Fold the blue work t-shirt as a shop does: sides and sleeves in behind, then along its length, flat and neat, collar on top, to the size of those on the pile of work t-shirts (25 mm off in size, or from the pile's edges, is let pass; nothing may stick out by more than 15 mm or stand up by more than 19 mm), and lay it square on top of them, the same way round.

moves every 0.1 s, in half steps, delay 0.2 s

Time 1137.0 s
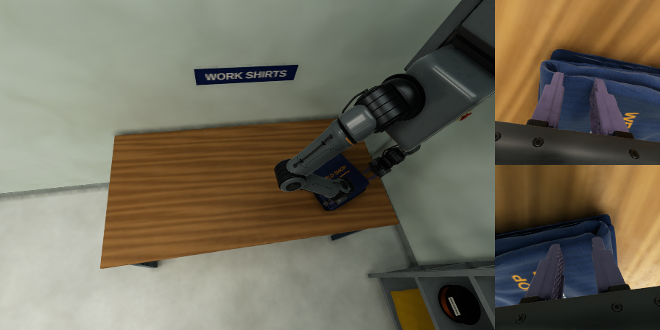C563 R698784382495600497550500413035e744683446 L636784347505600503450499587032e559682335

L506504500496500506500
hold
hold
R500500500 L500500500500500500503
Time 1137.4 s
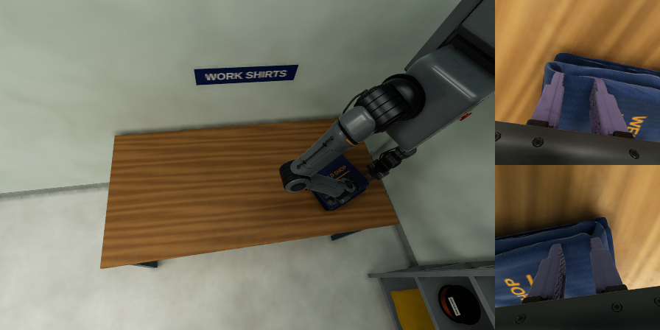C563 R697785381500600500550500413032e742685444 L638785347500600500450500587032e562684335

L500500500500500500496
hold
hold
R500504500 L500504500
R500508500 L500506500
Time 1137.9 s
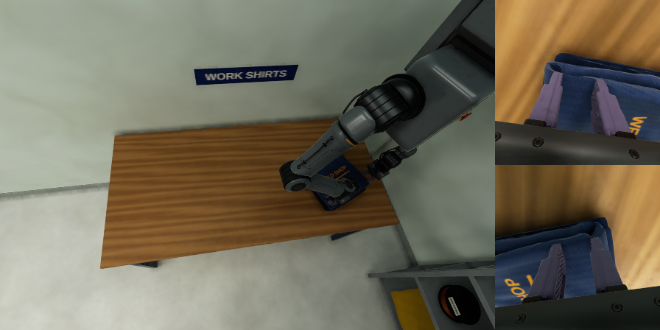C563 R697785381500600500550500413032e742685444 L638785347500600500450500587031e562684335

R500510500 L500508500
R501512502 L500510500
R501512502 L500512500
R500512500 L498514501e504504505
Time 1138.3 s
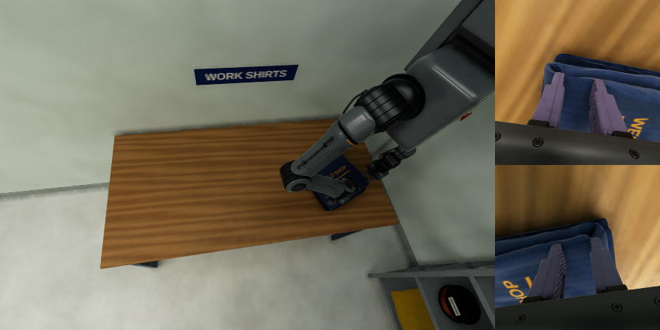C563 R697786381500600500550500413032e742685443 L638786346500600500450500587031e563684335

R501514497 L500514500e504504505
R500514500 L501514502e505502502
R500514500 L501514502
R500514500 L500514500
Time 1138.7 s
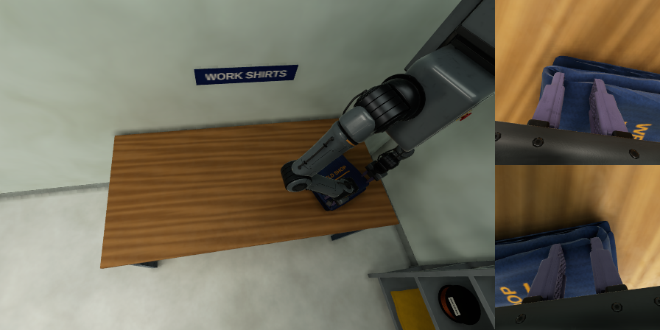C563 R697789381500600500550500413032e741686442 L638789347499600500450500587031e564685336

R500512500 L500512500
R500512500 L500510500
R501510502 L500510500
R500508500 L499508498
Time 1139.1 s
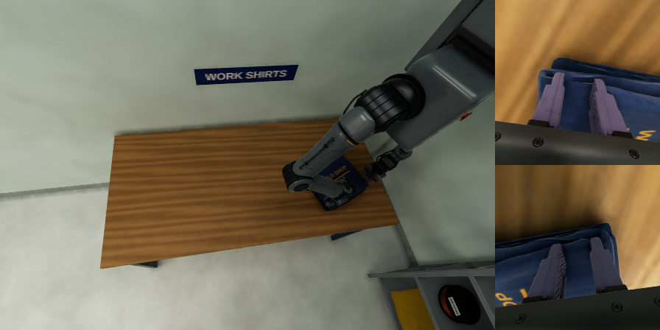C563 R697792381500600500550500413032e741686440 L638792347500600500450500587031e565686336

L500504500
hold
hold
hold
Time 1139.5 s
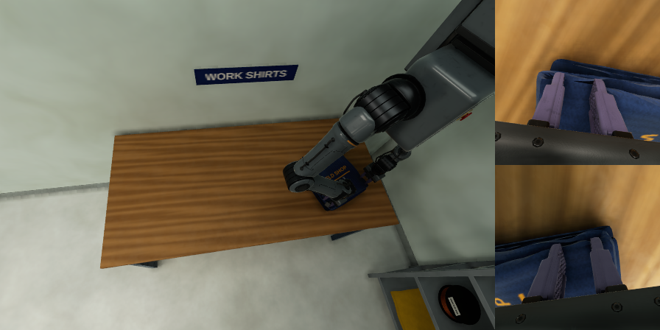C563 R697794381500600500550500413032e741686440 L638794347500600500450500587031e566686336

R500504500 L500504500
R500508500 L500508500
R500510500 L500510500
R500512500 L500512500
R500512500502498499500 L500512500
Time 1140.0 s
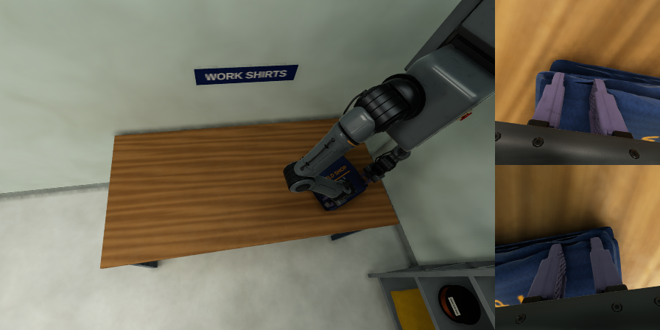C563 R697795381500600500550500413032e740687439 L638795347500600500450500587031e567686336

R501510502 L500512500
R501510502
hold
hold
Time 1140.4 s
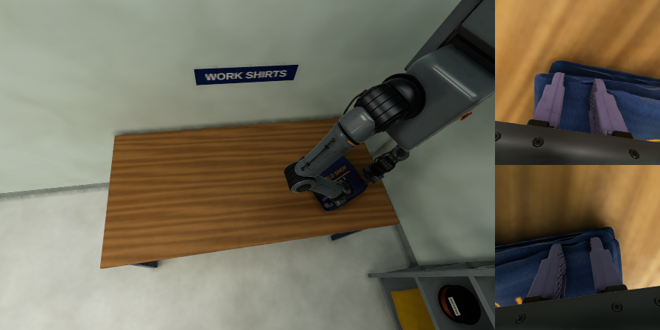C563 R697796381500600500550500414031e740687439 L638796347500600500450500587031e567686336

L498510501
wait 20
L498512501
hold
L498510501
hold
hold
hold
hold
hold
hold
hold
R503500501 L498502501498500501500
R503490503 L497492499
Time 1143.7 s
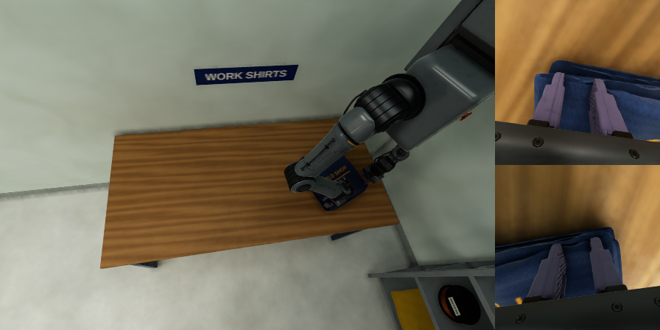C563 R697796381500600500550500414031e740687439 L638796347500600500450500587031e567687336

R502484504500500500500 L498486501
R501478502 L498478501
R500476504 L494476502
R497476508 L493476505
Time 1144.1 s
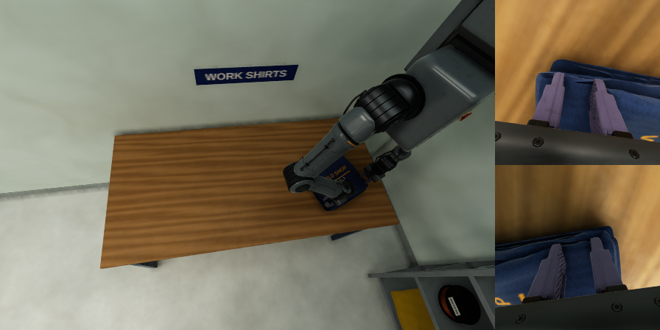C563 R697792381500600500550500414032e741686441 L638793347500600500450500587031e565686335

R491476515 L493476514
R487478521 L489478522
R482486525 L485484526
R481492527 L484492530
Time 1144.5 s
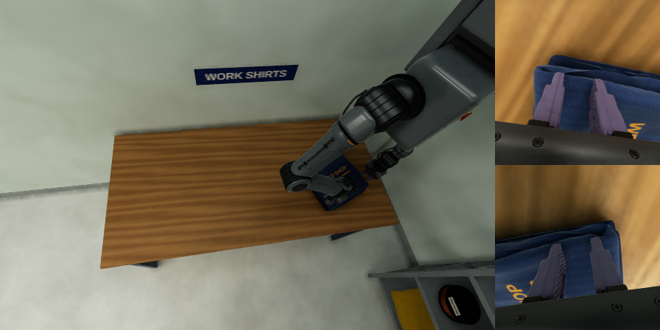C563 R696787384500600500550500414032e743684444 L636787349500600500450500587031e562684335

R481498527 L484498528
R483500527 L484500528
R483502527 L485500528
R483500527 L485500528
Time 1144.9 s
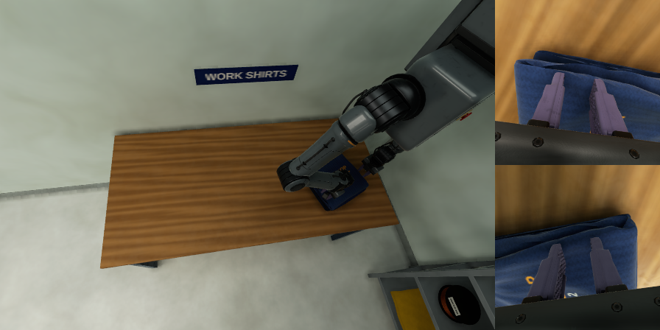C563 R692786390500600500550500414032e744683446 L632786356500600500450500587031e559682335

R484500524 L485500526
R485500521 L486500523
R487500521 L489502522
R490502517 L491502519
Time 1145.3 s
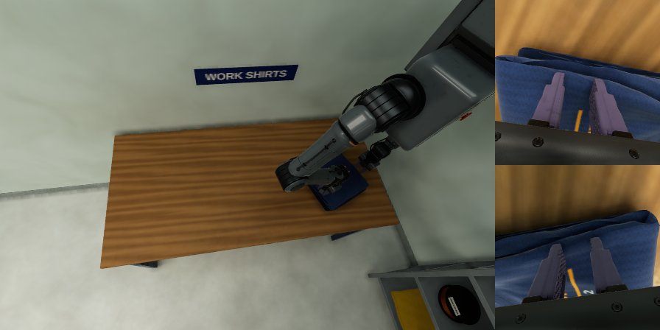C563 R688786396500600500550500414032e745682447 L629786361500600500450500587031e558681334

R493502509 L496500510
hold
R500500500
hold
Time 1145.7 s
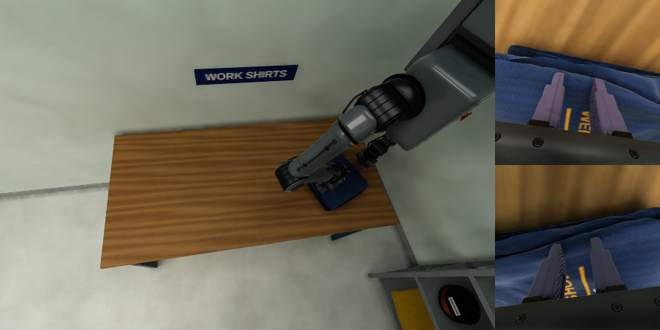C563 R686786398500600500550500414032e745682447 L628786364500600500450500587031e558681334

L500502500
R500504500 L500504500
R500508500500502500500 L500508500
R499510498 L500510500
R499512498 L500512500
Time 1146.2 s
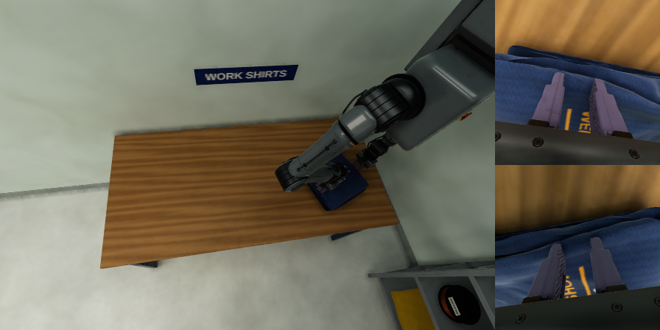C563 R686786398500600500550500414032e745682446 L628786364500600500450500587031e559682334

R500514500 L500514500
R500514500 L500514500
R500514500 L500514500
R498514501 L500514500
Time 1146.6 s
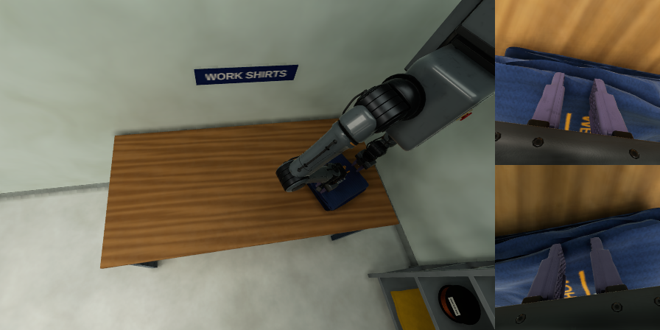C563 R686789398500600500550500413032e744683445 L628789364500600500450500587031e560682335

R498512501 L503512501
R500512500 L503512501
R499510498 L500510500
R499508498 L499508498
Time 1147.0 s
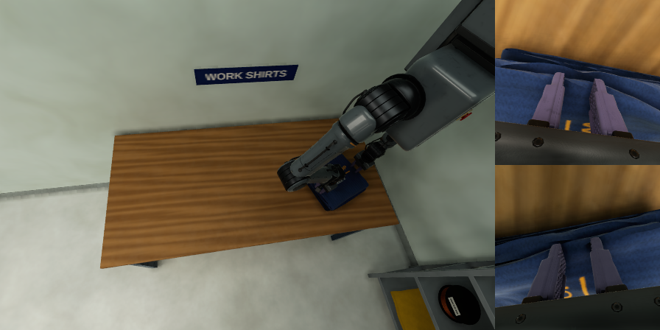C563 R686792398500600500550500413032e743684444 L628792364500600500450500587031e561684336

hold
hold
hold
hold
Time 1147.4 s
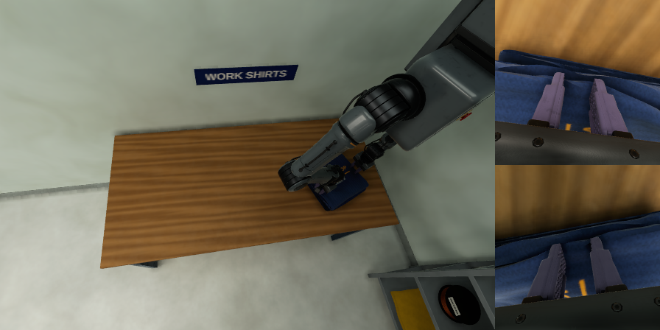C563 R686793398500600500550500413032e742685444 L628793364500600500450500587031e562684336

R500504500 L500504500
R500508500 L500508500
R500510500 L500510500
R500512500 L500512500
R500512500 L500512500
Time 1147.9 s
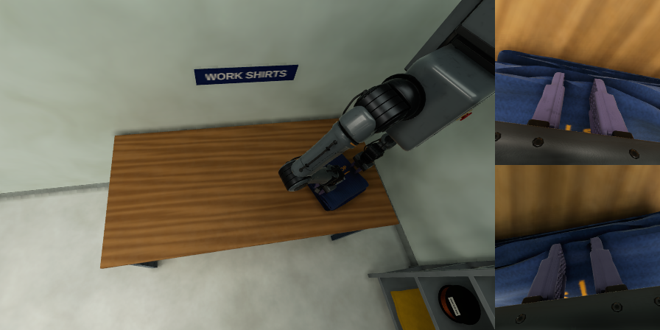C563 R686795398500600500550500413032e742685443 L628795364500600500450500587031e562684336

R500510500 L500512500
R501508502 L500512500
R503508501 L499510498
hold
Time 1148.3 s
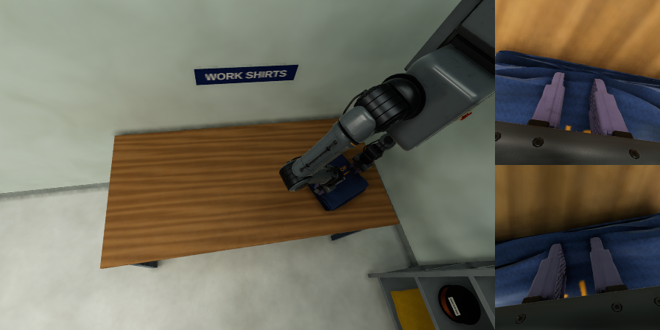C563 R686796398500600500550500413032e741685443 L628796364500600500450500587031e563684336

R503510501 L499508498
hold
hold
L499510498
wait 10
L499512498
hold
hold
L497510499
hold
hold
hold
L499512498
hold
hold
hold
hold
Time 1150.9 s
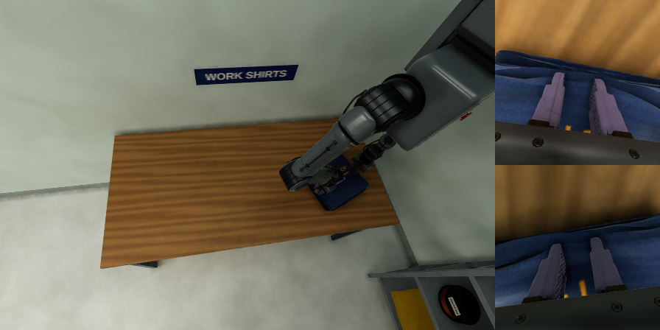C563 R686796398500600500550500413032e741685443 L628796364500600500450500587031e563685336

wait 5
R501500502 L497502499
R501490502 L497492499
R501482502 L498486501
R499476503 L499478503
R497474503 L498474505
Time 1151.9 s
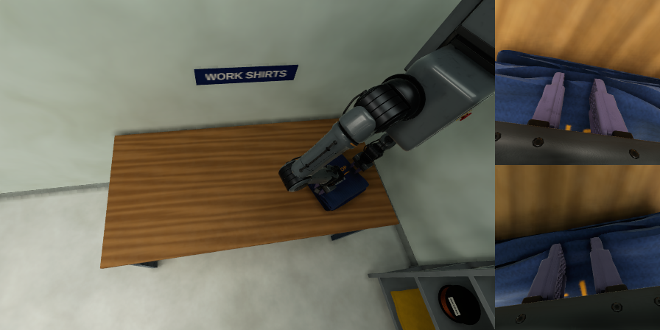C563 R686794398500600500550500413032e742685444 L628794364500600500450500587031e562684335

R494474507 L494474507
R490474513 L493474514
R486474519 L492474523
R483478522 L489480526
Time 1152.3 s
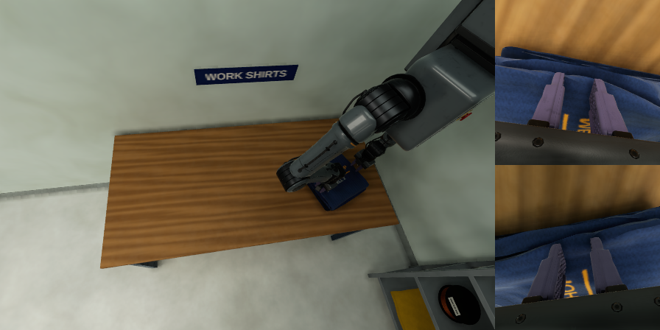C563 R685788399500600500550500413032e744683446 L627788366500600500450500587031e559682334

R482486525 L487486527
R483494527 L488494529
R480500525 L489500531
R480502525 L489502531
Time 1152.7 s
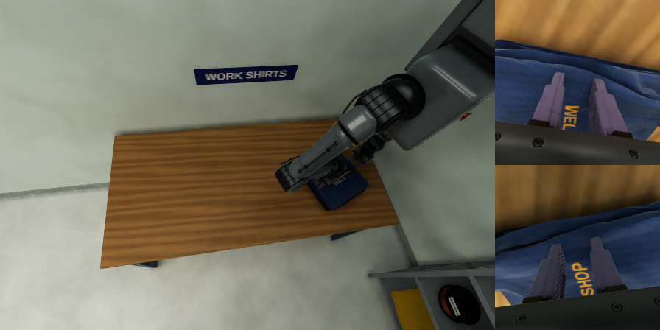C563 R681784405500600500550500413032e746682447 L624784372500600500450500587031e558681334

R481502523 L486500529
R484500524 L487500527
R484500524 L489502526
R485500521 L490502523
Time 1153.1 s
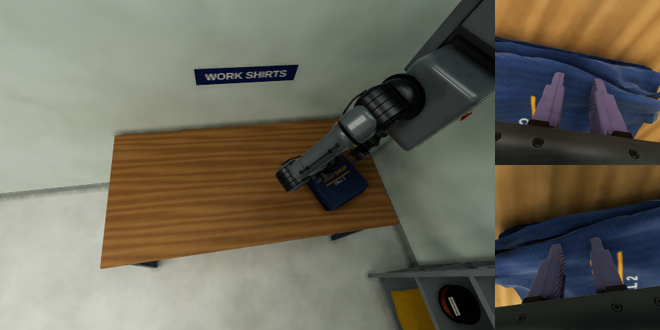C563 R677784410500600500550500413032e745682446 L622784378500600500450500587031e559682334

R487502516 L491500519
R491502510 L496500510
R497500503
hold
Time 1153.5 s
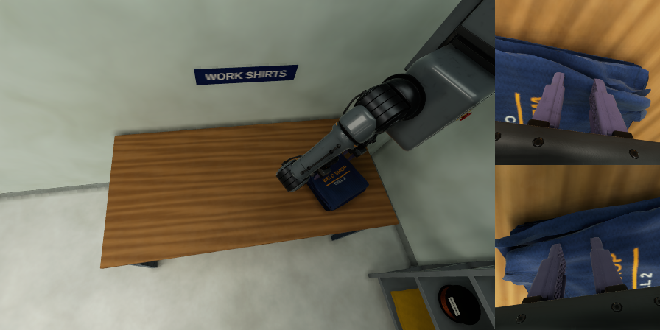C563 R674784414500600500550500413032e744683445 L620785382500600500450500587031e560683335

hold
R500504500 L500504500
R500510500 L500508500
R498512501 L501512502
R498514501 L500514500
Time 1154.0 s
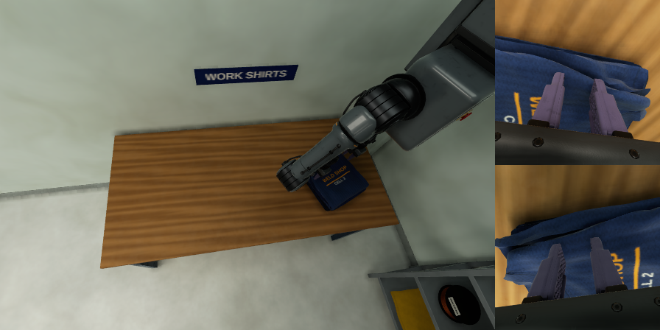C563 R674785414500600500550500413032e744683445 L620785382500600500450500587031e560683335

R500516500 L500514500
R502516499 L500514500
R502516499 L501514502
R500516500500498500500 L501514502
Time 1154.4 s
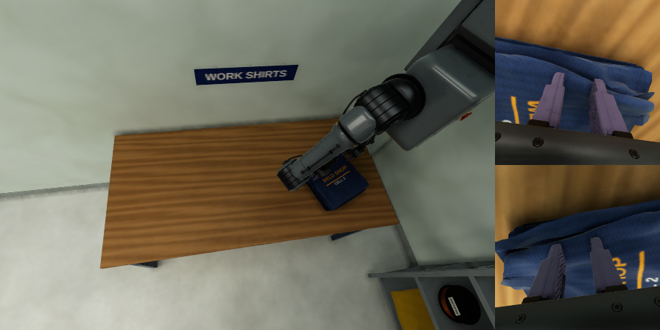C563 R674788414500600500550500413032e742684445 L620788382500600500450500587031e561684337

R498514501 L500516500
R500514500 L500514500
R500512500 L500512500
R500510500 L500508500
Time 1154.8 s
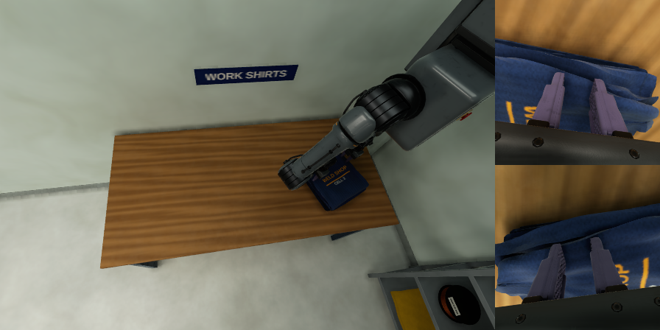C563 R674791414500600500550500414032e741685445 L620791383500600500450500587031e562685338

L500504500
L500502500
hold
hold
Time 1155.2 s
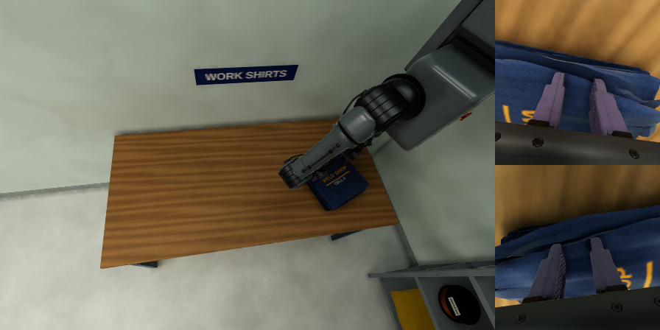C563 R674793414500600500550500414032e740685445 L620793383500600500450500587031e563685338

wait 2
R500502500 L500502500
R500508500 L500508500
R500510500 L500510500
R500510500 L500510500
R499510498 L500510500
R499512498 L500512500
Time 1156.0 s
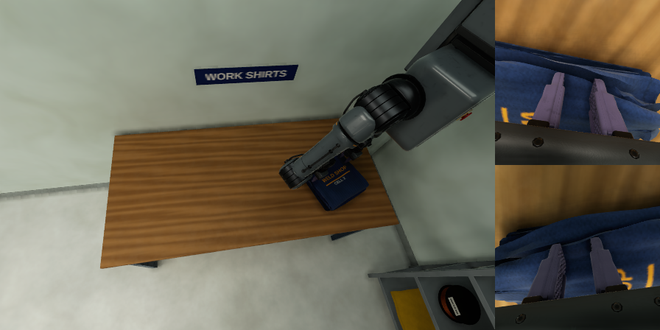C563 R674794414500600500550500414032e739686444 L620794383500600500450500587031e563685339

R500512500 L499510498
R502512499 L499510498
R502512499 L499510498500498500500
hold
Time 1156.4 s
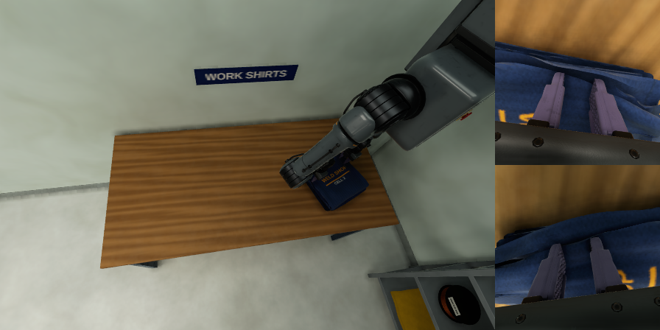C563 R674796414500600500550500414032e739686444 L620796383500600500450500587031e564686339

L499510498500500500500
hold
R502510499
hold
hold
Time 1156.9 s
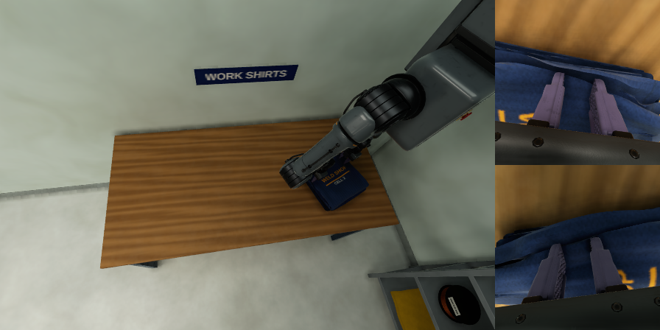C563 R674796414500600500550500414032e739686444 L620796383500600501450500586032e564686339

R502508499
hold
R502510499
hold
hold
L499512498
hold
hold
L499510498
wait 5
L498512496
hold
hold
hold
hold
R502502499 L499502498
R500492500 L497494499
R500486500 L497486499
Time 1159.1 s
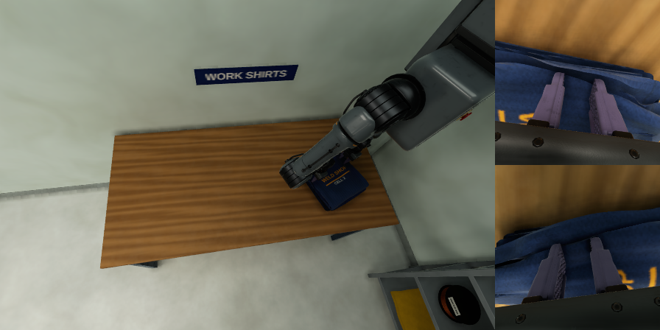C563 R674796414500600500550500414032e739686444 L620795383500600501450500586031e564685339

R500478500 L498480501
R499476503 L499476503
R498476505 L498476505
R493476509 L496476510
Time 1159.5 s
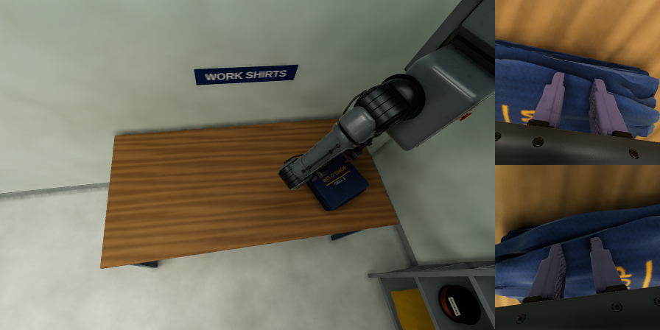C563 R674791414500600500550500414032e741685445 L620791383500600500450500586031e562684337

R488476513 L497476519
R484480519 L495480524498500501500
R483486522 L492486527
R481492523500502500500 L492494527
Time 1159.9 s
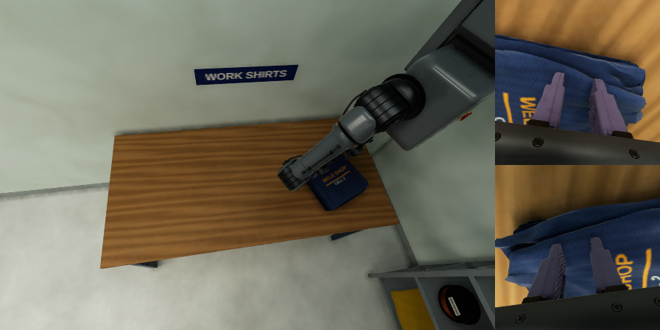C563 R671786417500600500550500414032e743684445 L619786387500600500450500586031e562684337

R481498523 L492500527
R483500522 L492502527
R483502522 L492500529
R483502522 L494500526
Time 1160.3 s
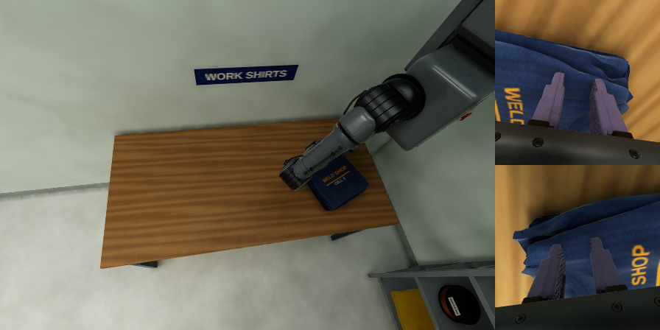C563 R667785422500600500550500413032e741685444 L617785393500600499450500586031e564685338

R483500522 L493500525
R485500517 L494500522
R489500515 L495500519
R493500509 L496502510
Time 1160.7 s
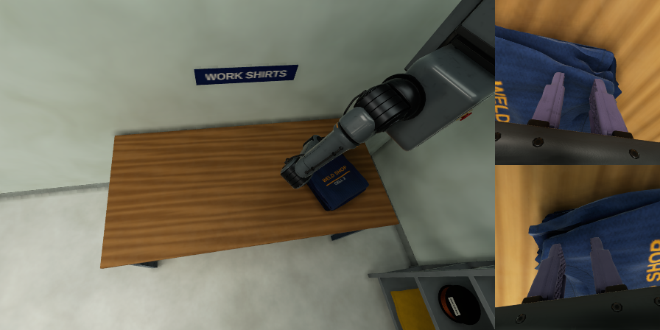C563 R664785426500600500550500413032e739686444 L616785398500600499450500586031e565687341

hold
L500500500
hold
R500502500
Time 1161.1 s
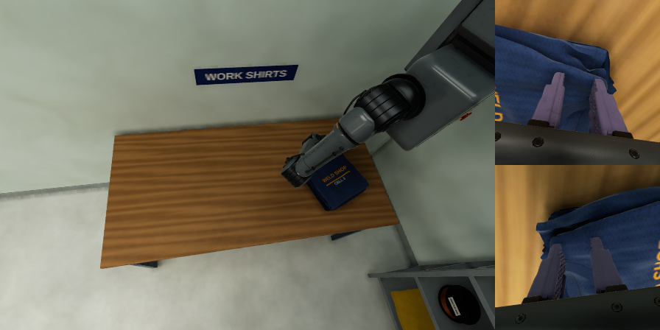C563 R663785427500600500550500413032e738686444 L615785400500600499450500586031e566687341

R500504500 L500504500
R500508500 L498508501
R500512500 L498512501500502500500
R499512503 L498512501
R501512502 L497512499
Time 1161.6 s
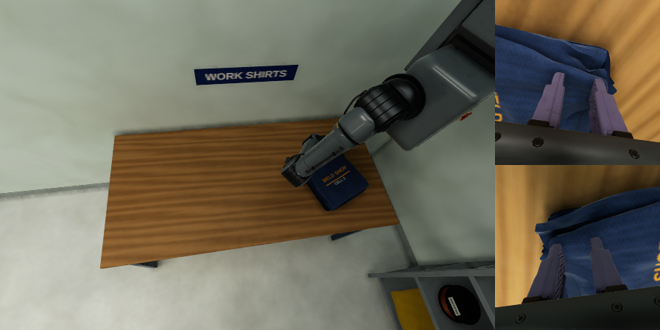C563 R663786428500600500550500413032e737687444 L615786400500600499450500586031e566687342

R500514500500498500500 L497514499
R499516498 L498514501
R501514502 L498514501
R502514504 L497514499
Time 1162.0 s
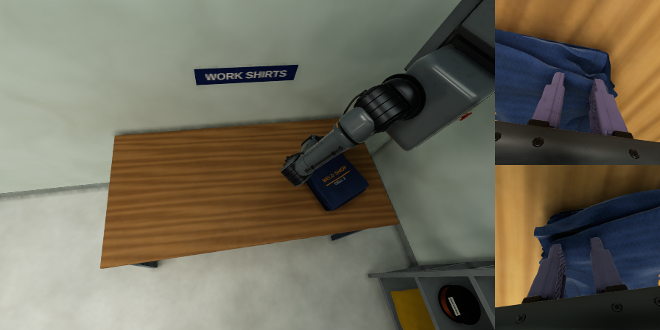C563 R663789428500600500550500414032e736687444 L614789400500600499450500587031e566687343

R499512503 L497512499502500499500
R498510501 L497510499
R500508500 L497508499
R502506499 L501504502
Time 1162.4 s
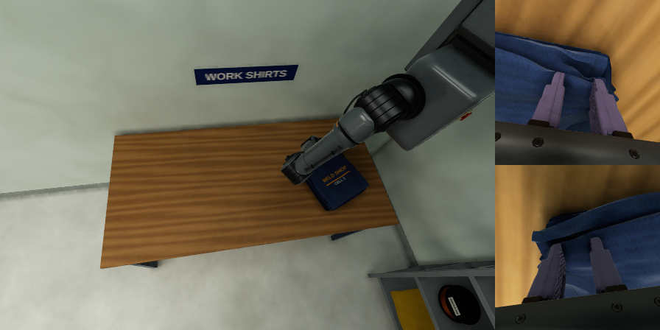C563 R663792428500600500550500414032e735687445 L614792400500600500450500587031e566687344

hold
hold
hold
R500502500 L500504500
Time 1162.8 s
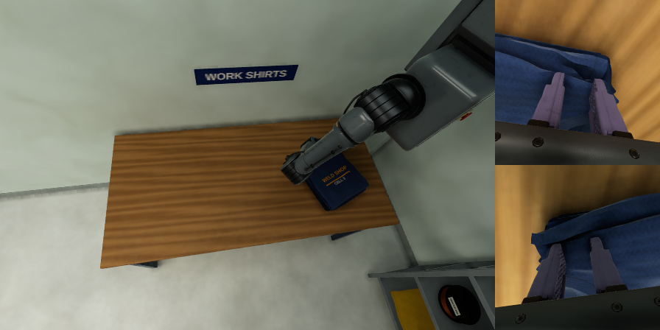C563 R663793428500600500550500414032e734688445 L614793400500600500450500587031e566688344

R500508500 L500508500
R500510500 L500510500
R498510501 L499512498
R500512500 L500512500
R500512500 L498512501
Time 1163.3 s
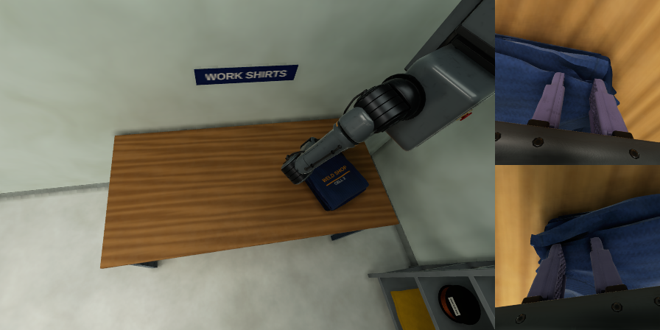C563 R663795428500600500550500414032e733688444 L614794400500600500450500587031e566688345

R500512500 L500512500
hold
hold
hold
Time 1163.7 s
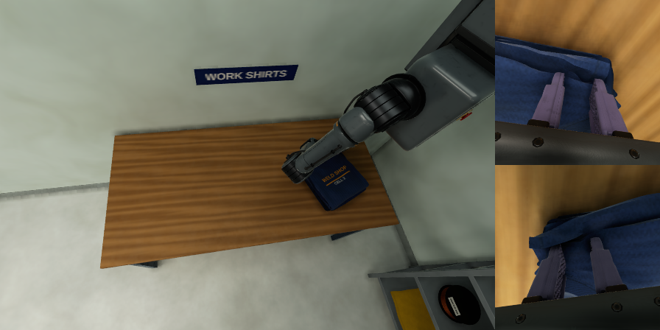C563 R663796428500600500551500414032e733688444 L614796400500600500451500587031e567688346

hold
R502510499
L499510498
hold
R502508499
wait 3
R502510499
hold
hold
R502508499
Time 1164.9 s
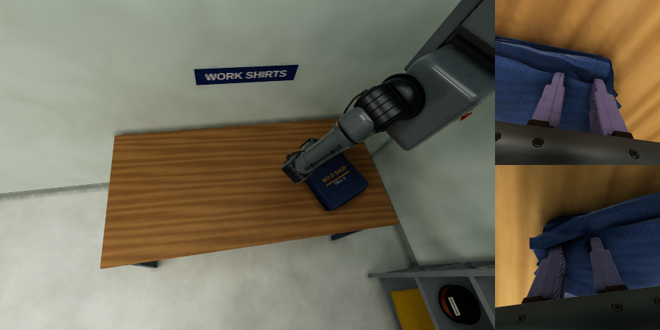C563 R663796428500600499551500414032e733688444 L614796400500600500451501587031e567688345

hold
hold
hold
R502510499
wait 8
R502498499 L500500500
R503486501 L499488498
R500478500 L499480498
R500474500 L498474501501498502500
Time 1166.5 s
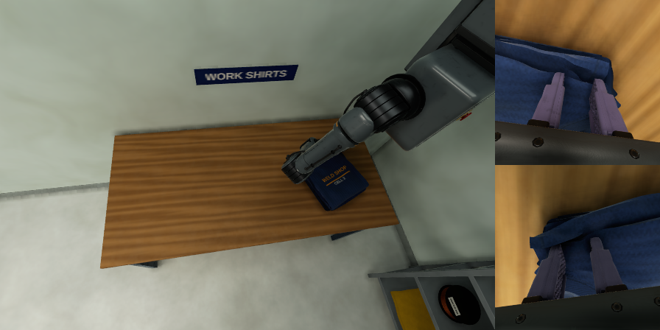C563 R663794428500600500550500414032e734688444 L614794400500600500450500587031e566688345

R500474500501502502500 L498476501502498499500
R503478501 L499480498
R504482498498500505500 L500482494504500494500
R506486498494500511505 L499486492507500491505
